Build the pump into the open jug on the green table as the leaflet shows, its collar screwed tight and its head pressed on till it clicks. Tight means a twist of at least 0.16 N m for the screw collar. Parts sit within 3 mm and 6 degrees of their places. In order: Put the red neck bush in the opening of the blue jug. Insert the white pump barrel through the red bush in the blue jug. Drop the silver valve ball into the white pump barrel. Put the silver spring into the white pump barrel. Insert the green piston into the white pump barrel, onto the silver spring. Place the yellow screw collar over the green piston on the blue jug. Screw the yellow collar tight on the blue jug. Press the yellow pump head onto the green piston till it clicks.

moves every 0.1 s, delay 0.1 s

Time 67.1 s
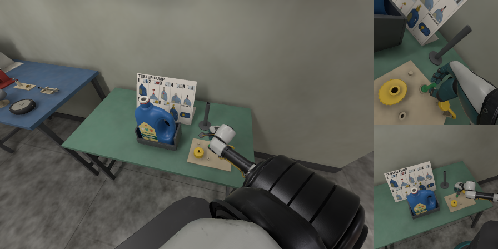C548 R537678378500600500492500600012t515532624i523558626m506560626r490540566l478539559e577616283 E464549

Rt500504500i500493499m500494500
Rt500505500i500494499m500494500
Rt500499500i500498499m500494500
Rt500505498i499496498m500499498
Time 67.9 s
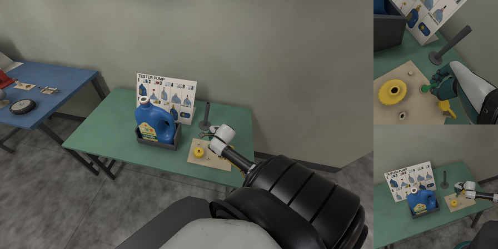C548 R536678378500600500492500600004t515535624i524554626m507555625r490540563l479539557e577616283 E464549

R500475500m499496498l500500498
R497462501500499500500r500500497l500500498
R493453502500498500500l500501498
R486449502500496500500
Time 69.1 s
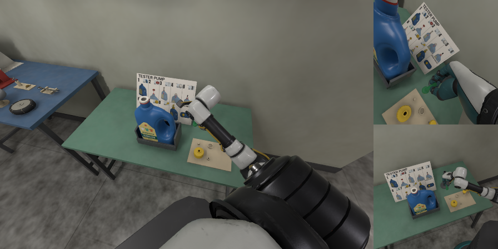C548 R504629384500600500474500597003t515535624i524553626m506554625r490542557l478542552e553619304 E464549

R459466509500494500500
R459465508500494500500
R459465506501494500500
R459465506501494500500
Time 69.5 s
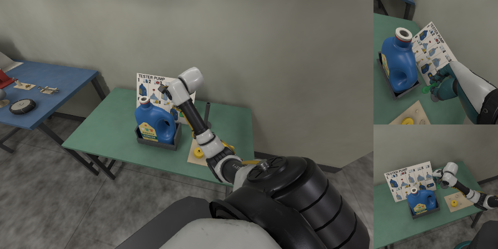C548 R489616387500600500467500594003t515535624i524553626m506554625r490542557l478542552e532618310 E464549

R456463507500494500500
R456464508500494499500
R457466508501494500500
R457471508501495500500
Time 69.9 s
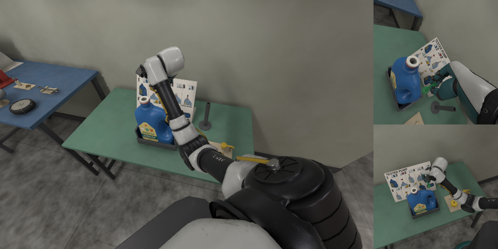C548 R468600391500600500457500590003t515535624i524553626m506554625r490542557l478542552e503604316 E464549

R458477507500496500500
R461486506500497500500
R466495505501497501500t503508498i498493497r499501500
R473501503t503509497
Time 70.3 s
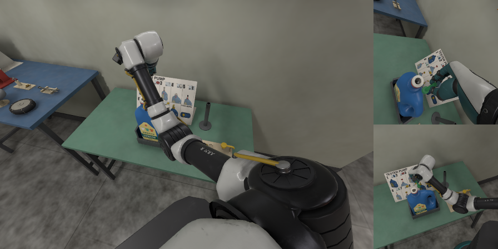C548 R451594394501600500452501588003t515535624i524553626m506554625r490542557l478542552e490594317 E464549

R481502502501499500500t503510497r500501499
R489501500t503509498r500501499
Rt503507499i498494498m500499500
hold
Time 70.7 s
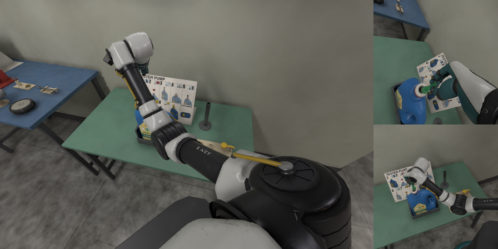C548 R446595395501600500451500587003t515536624i524553626m506554625r490543557l478542551e487592316 E464549

Rt502507498
Rr500500501
hold
R500498498
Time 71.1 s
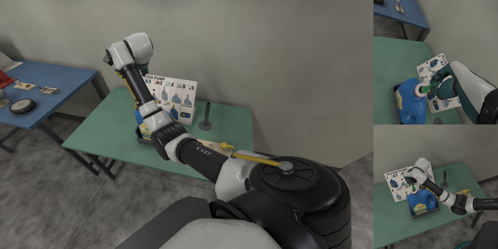C548 R446595395501600500451500587003t515536624i524553626m506554625r490543557l478542552e487592316 E464549

R501498497
hold
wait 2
R499499498
R497500497
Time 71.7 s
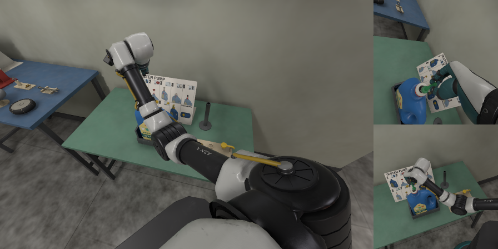C548 R446595395501600500451500587003t515536624i524553626m506554625r490543557l478542552e487593316 E464549

R496502497
R497503497
R499504498
R500504498
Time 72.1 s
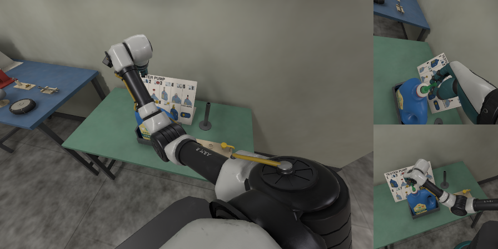C548 R445597394501600500451500587003t515536624i524553626m506554625r490543557l478542552e487593315 E464549

R500504498
R500504499
R500505499
R500505498
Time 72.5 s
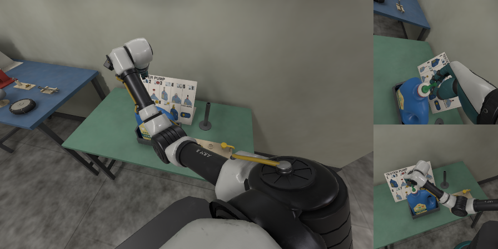C548 R445600394501600500451500587003t515536624i524553626m506554625r490543557l478542552e487595314 E464549

R500504498
R500503498
R500503498
R500503499
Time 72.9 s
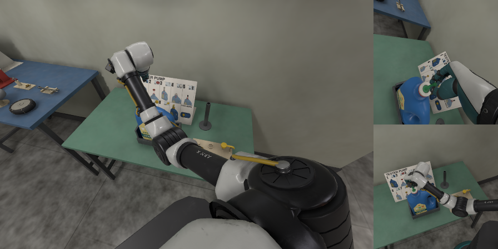C548 R445602394501600500451500587003t515536624i524553626m506554625r490543557l478542552e488596314 E464549

R500504499
R500504498
R500503498
R500498498t502508497i498493497m500498499
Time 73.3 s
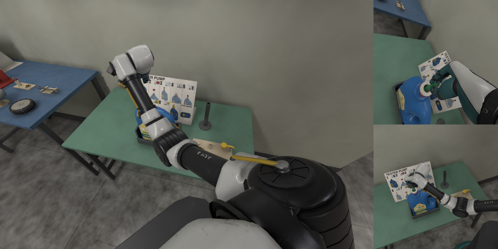C548 R445604394500600501451500587003t515536624i524553626m506554625r490543557l478542552e488597313 E464549

Rt502509497r500500499
hold
hold
hold
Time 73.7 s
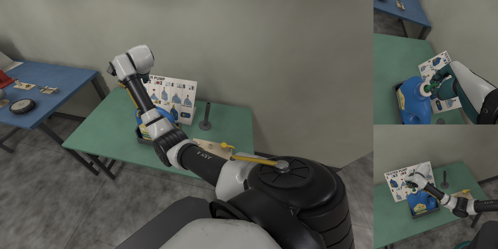C548 R445604394501600500451500587003t515536624i524553626m506554625r490543557l478542551e488597313 E464549

hold
Rt502507498
hold
Ri498494498
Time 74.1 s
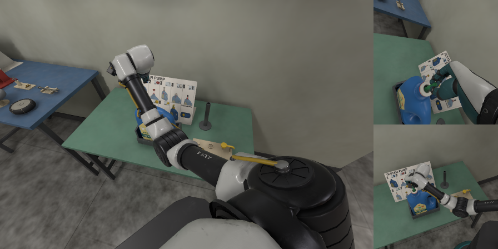C548 R445604394501600500451500587003t515536624i524553626m506554625r490543557l478542551e488597313 E464549

hold
hold
hold
hold
